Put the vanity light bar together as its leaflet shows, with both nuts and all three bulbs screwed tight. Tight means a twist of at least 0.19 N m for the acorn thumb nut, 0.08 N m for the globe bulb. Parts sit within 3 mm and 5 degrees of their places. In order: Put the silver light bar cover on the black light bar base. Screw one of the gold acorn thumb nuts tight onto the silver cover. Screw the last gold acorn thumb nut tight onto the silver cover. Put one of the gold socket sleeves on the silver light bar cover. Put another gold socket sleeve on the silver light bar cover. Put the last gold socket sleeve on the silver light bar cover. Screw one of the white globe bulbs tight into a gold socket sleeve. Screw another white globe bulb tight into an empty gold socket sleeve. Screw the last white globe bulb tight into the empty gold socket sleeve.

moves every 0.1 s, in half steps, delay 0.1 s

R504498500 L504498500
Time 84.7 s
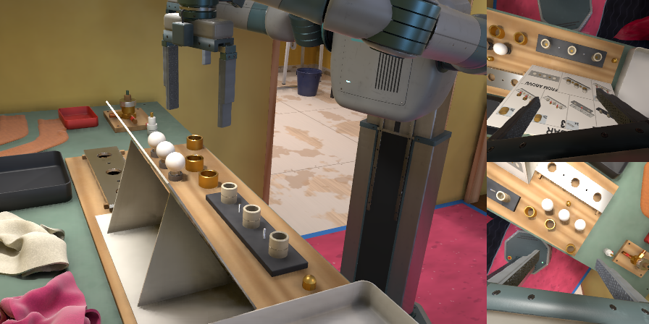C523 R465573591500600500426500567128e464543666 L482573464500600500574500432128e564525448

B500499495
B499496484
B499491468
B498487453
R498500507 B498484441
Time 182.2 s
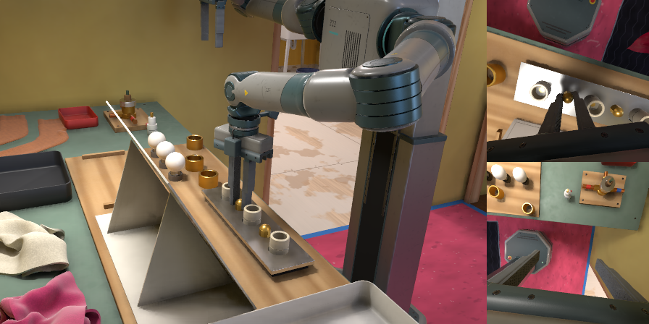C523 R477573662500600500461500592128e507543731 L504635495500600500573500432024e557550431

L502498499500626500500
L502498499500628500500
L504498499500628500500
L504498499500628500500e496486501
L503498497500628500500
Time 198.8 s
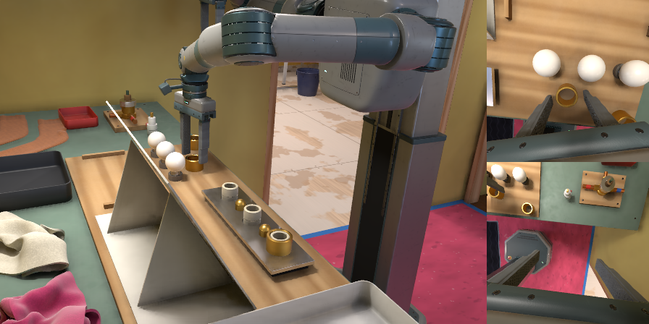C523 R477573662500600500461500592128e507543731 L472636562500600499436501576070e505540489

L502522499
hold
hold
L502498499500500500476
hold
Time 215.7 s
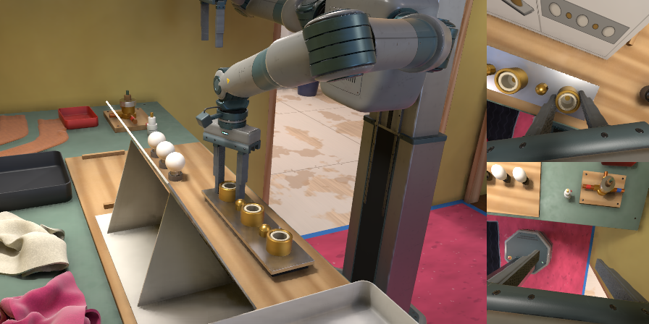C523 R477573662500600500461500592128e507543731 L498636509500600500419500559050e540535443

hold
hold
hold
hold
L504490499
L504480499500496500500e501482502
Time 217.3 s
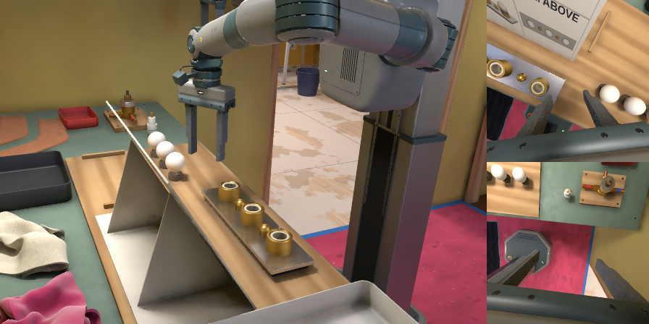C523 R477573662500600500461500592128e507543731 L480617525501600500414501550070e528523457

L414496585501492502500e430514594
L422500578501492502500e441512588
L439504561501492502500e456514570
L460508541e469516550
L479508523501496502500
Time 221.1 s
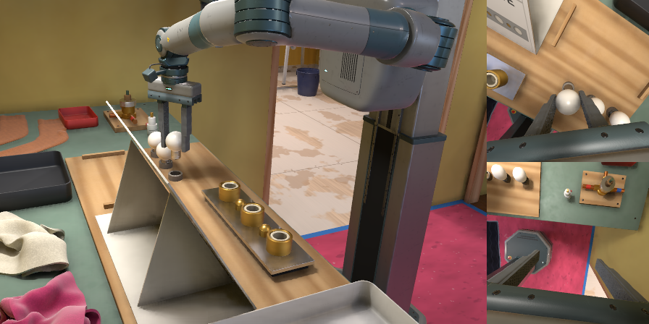C523 R477573662500600500461500592128e507543731 L461620544501600500410501544050e511528479

hold
hold
hold
L509498490500476500500
L519498476500450500500
L535496451501412502500e526480461
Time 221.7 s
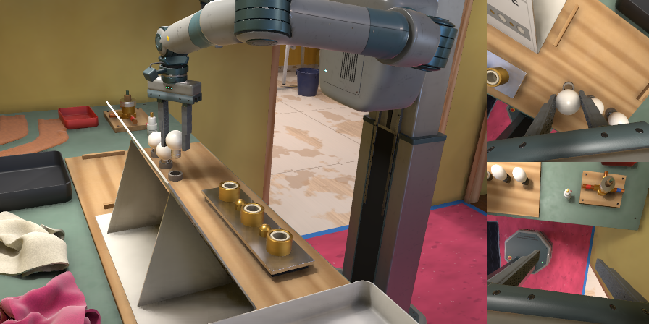C523 R477573662500600500461500592128e507543731 L462620543501600500407501538050e511528479

L550494428501386502500e542470440
L568490407500368500500e557464423
L577488392500362500500e570464412
L582490387499358498500e576468412
L583494386499358498500e584472411
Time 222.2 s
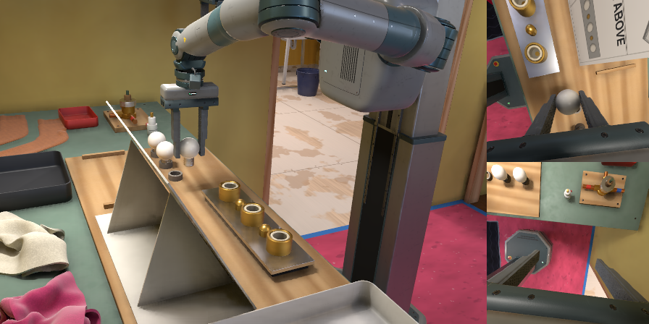C523 R477573662500600500461500592128e507543731 L473619526499600500412499453050e521522465

L583494384501358497500e591476413
L583494384501360497500e595478418
L580494383499358498500e600482420
L580494383499358498500e604486425
L582492387499358498500e610490429
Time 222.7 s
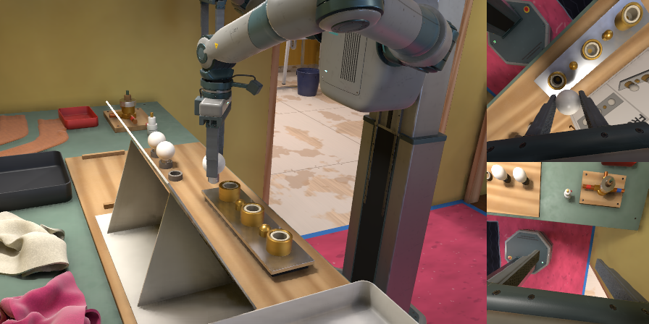C523 R477573662500600500461500592128e507543731 L490618501500600500497500400050e541516446

L584486388500360500500e623512424
L586488387499360498500e630524426
L585492383499360498500e637544428
L585498379499358498500e641552437
L583502380499358498500e639548449
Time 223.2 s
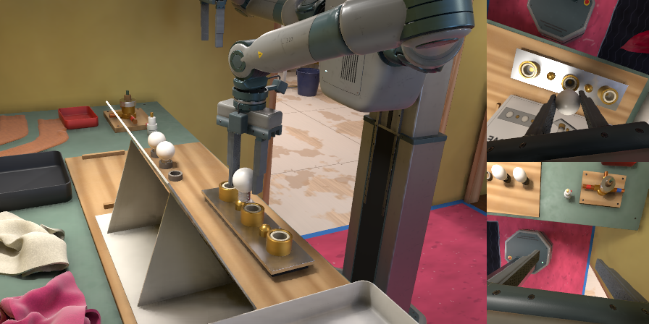C523 R477573662500600500461500592128e507543732 L508616477500600500585500447050e569518430

L576504389499360498500e628548461
L564504402497364499500e609546472
L549508431497382499500e577540482
L532512458497408499500e545526490
L516510481498444501500e520510497
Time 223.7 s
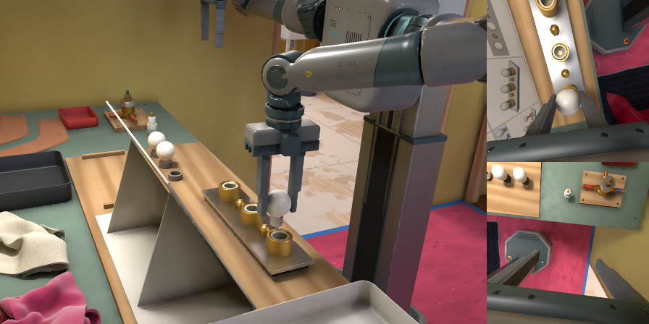C523 R477573662500600500461500592128e507543731 L522617456500600500591500541050e595529421

hold
hold
hold
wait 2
L502498499
L503500501
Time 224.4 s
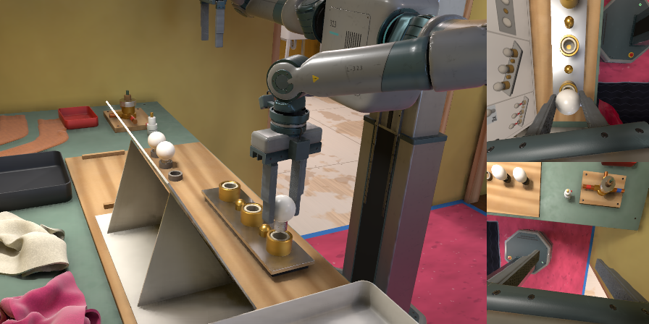C523 R477573662500600500461500592128e507543731 L523619455500600500583500556050e598530421

L503504503
L503510503
L503516503
L503522501
L504524500
L504524500
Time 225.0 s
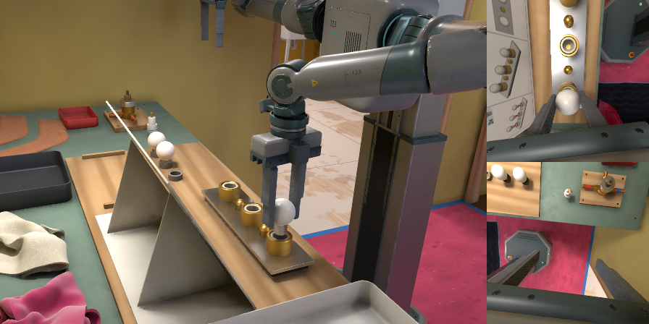C523 R477573662500600500461500592128e507543731 L523621455500600500583500556050e598531421

L503520503
L501516504
hold
L503508503
hold
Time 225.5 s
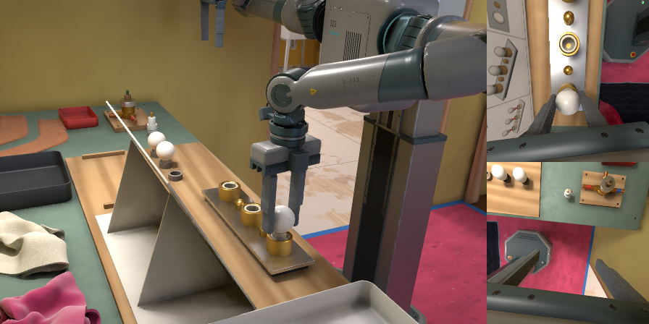C523 R477573662500600500461500592128e507543731 L523624455500600499583501556050e597532421

hold
L505508502502546499500
L505508502502592499500e498500501
L505510502502628499500e496496501
L505510502500640500500
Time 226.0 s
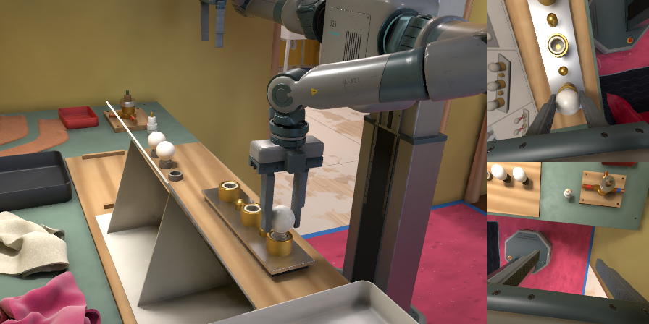C523 R477573662500600500461500592128e507543731 L523625455499600500596501528050e597533421

L505510502499642498500
L505508502499642498500
L505508502501642497500e496498500
L505506502502642499500e498496501
L505506502502642499500
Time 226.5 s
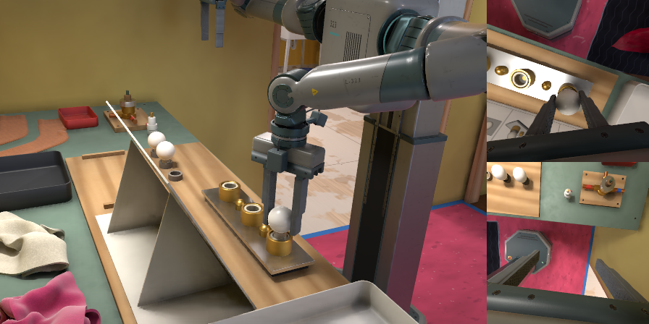C523 R477573662500600500461500592128e506544731 L524625455500600500573500432050e597532421

L504504500500644500500
L504504500500644500500e500502500
L503506501500642500500
L502506499500642500500
L502506499499642498500e494498500
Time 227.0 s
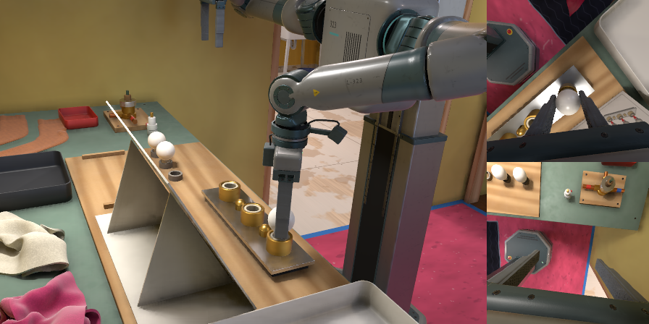C523 R477573662500600500461500592128e507544731 L524625454500600500477500403050e598532421

Re500496500 L502506499499642498500
L503506501500642500500
L501504502500642500500
L501504502500644500500
L501504504500644500500e492500501
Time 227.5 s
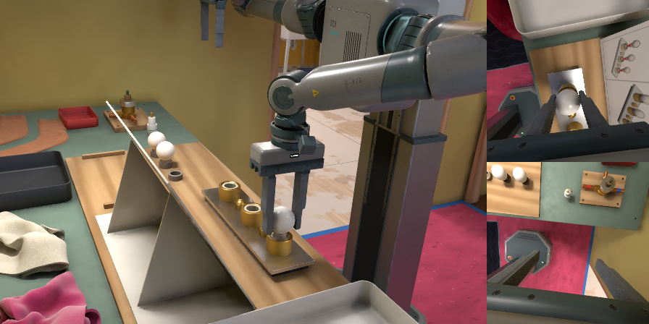C523 R477573662500600500461500592128e507543731 L524625454500600500405500470050e598532421

L501504504500642500500
L501504504500642500500
L501504504500642500500
L501502504500642500500
L501502504499642498500
